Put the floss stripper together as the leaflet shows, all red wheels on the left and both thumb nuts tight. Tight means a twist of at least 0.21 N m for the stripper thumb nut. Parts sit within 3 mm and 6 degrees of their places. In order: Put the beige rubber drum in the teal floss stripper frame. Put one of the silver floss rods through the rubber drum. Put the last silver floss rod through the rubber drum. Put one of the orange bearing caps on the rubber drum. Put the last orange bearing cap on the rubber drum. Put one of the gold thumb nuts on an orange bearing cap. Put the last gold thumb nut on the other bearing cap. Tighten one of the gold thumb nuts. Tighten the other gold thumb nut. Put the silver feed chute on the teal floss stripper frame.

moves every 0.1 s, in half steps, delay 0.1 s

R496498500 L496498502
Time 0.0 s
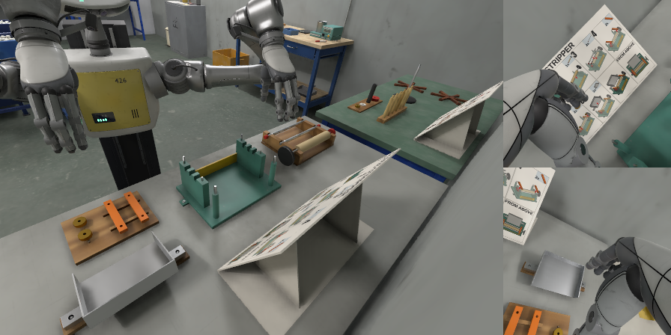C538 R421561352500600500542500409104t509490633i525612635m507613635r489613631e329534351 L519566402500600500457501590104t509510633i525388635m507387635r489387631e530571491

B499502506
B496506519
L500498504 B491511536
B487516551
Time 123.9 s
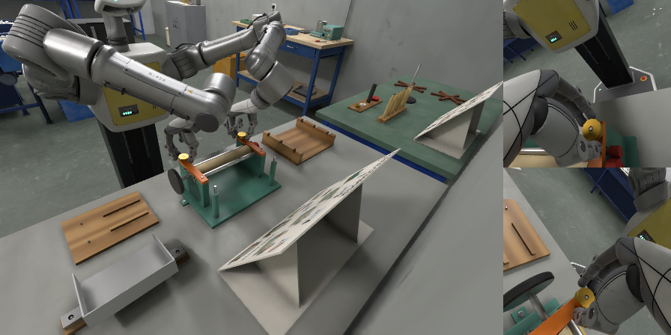C538 R459603389500600501404500528031t515527634i526575636m507575634r489545562e403530378 L499604426500600501596500472031t514474634i525427635m507427636r489455562e520534498

R496498500498382500500t500501500i500494500m500497501 L496498502498384500500m500506500
R496498500498382500500i500494499m500496500e489462522 L496496502498384500500i500505500m500505500
R498498500498386500500i500494499m500495500 L496496500496388500500i500506500m500501500
R498496500498400500500i500494500 L496496500496404500500i500506500
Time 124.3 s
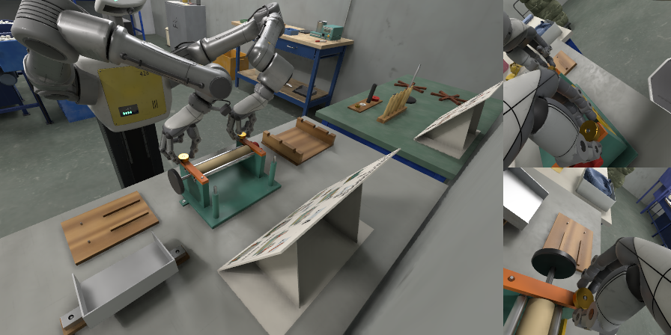C538 R459603390500600500416500445028t515526634i526569636m507572635r489543571e404522384 L500604426500600501583499556027t515474634i525429636m507432636r489457571e519529520

R498496500500418498500i499499500m500495500 L496496500496420500500i500506500m500500499e453430526
R498498500500430498500m500495500 L496498499498430498500t500498500i500502500m500503499
R498498502500476498500t500503500i499496499m500499500 L494498501498478498500t501490498i499504498m500506498r500500499
R498500502500536500500t501511498i499491498m500497498r500500499e526508513 L496498502500538498500t502483496i499506497m499508497r500500497e541556503
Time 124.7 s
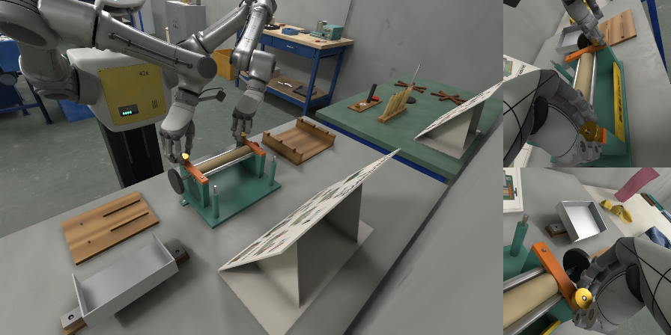C538 R459603390500600500466500406025t515526634i526568636m507567636r489543571e396517382 L500604425499600500532500595025t515474634i526435636m507432636r489457571e509513526

R504502503500570500500t502517496i499488497m499495497r500500497 L504502503500570500500t502482496
R504500501500590500500t501515496i498490497 L502500502500592500500t501484496i499504499r500500497e552578461
R498500500500606500500t501514496i498488496m500493497r500500497 L498498500500608500500t501484496i498507498m500509497r500500497
R498502500500612500500t501515496i497487496m500492497r500500497 L498498496500616502500t501484496i498509497m500511496r500500497e527552406
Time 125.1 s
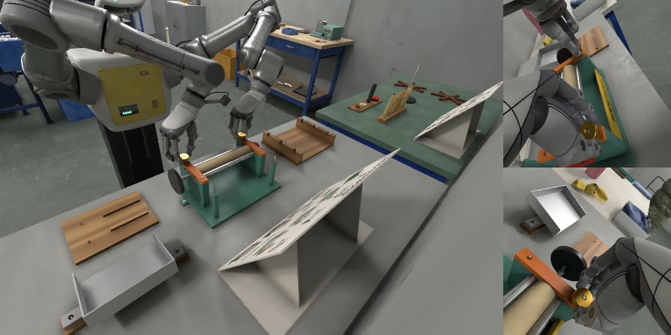C538 R459603390500600499429500429021t515530634i527567636m506567635r489543568e402520384 L499603426500600500569500572021t515471634i526435635m506431636r489457568e518527525

R498500500500616500500t501516496r500500497 L498498496500618502500t501483495r500499497
R498500498502616500500t501516496m500492497r500501497e503540471 L495498495500618500500t501483495r500499497e502534387
R498500498502616498500t501516496r500501497 L495498495502618500500t501483495r500499497
R498500498502616498500t501516496r500501497 L493498495502618498500t501483495r500499497e485522393
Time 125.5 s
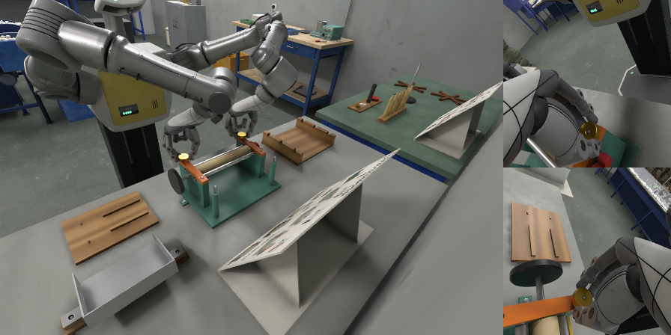C538 R459603390499600499400499507021t515530634i526567636m506566635r489544565e406528381 L499603427499600499600501494021t515471634i525436635m506432635r489456564e522536506

R498500496502616498500t500513496i498488496m500493497 L493500495502618498500t501485496i499507498m500508497e474506404
R496500497502616498500t500506499i499495499m500497499r500500501 L491500495502618498500t500494499i499503499m500503499r500500501e472502417
R496500499502612498500t500499500i500501500m499500500e428492459 L491498495502612498500t500501500i500499500m500499500e474496433
R496500497502540498500m500501500 L489498495502540498500e478480466
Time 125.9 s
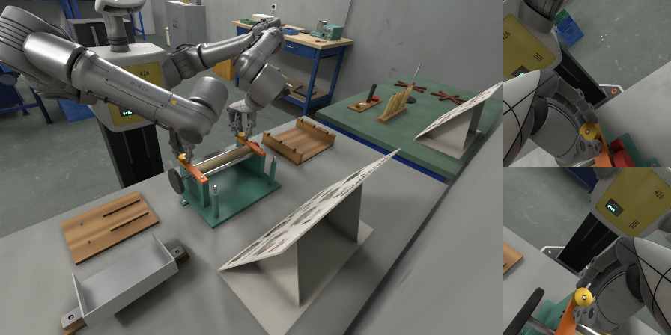C538 R459603390499600499441500580021t515529634i526567636m507567635r489545562e395531371 L500603427499600499560500420021t515472634i526436635m506432635r489455561e519538488

R496500497502448498500i500501500m500501500 L492500497502448498500m500499500e495482507
R500502500500396500500t500499500i500501500 L500500500500398498500t500501500i499502499m500498500e515498540
R502500504500384500500t500498500i500503500m500500499 L502500502500386500500t500502500i499500499m500497500
R498498502498384500500t499494500i499507500m500506500r500499502 L498498502500384500500t499506500i499495499m500493500r500501502e520494576
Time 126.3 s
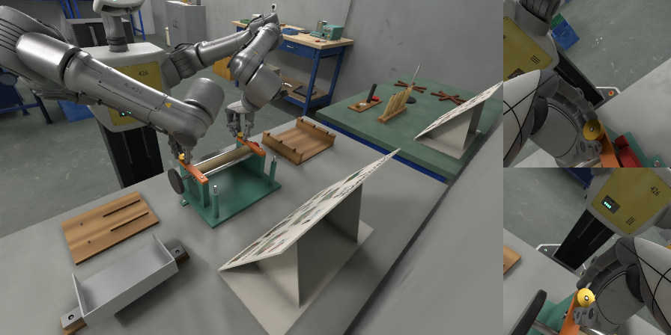C538 R458603389500600500428499569025t515528634i526569637m507570635r489544564e398531373 L499604426500600500572500431026t515473634i526432636m506431636r489455563e518535489

R496498499498384500500t500501500i499500499m500501500r500499508 L496498500500384500500t500499500i499499500m500501500r500501508e519498590
R494498501498384500500t501505500i500491499m500501500 L496498500498384500500t501494500i500498501m500505500r500501508
R496496502498384500500t501506500i500492499m501500500e506464532 L498496502498382500500t501493500i500498501m500505500
R496496502498384500500t500500501i500493499m500501500 L498496502498384500500t500499500m500505500
